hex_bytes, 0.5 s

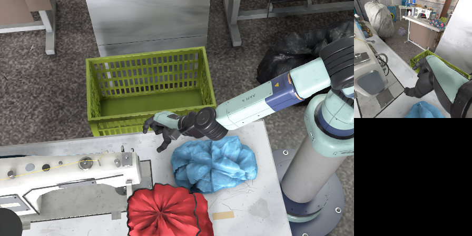R -83 1205 606, -45 86 -24, -59 -9 80, 40, tips 15 9 124, 15 84 125, 6 43 74, -10 40 66, -21 39 60. Camera 1338, -1 87 49, 100 1 0

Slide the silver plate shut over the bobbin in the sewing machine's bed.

done
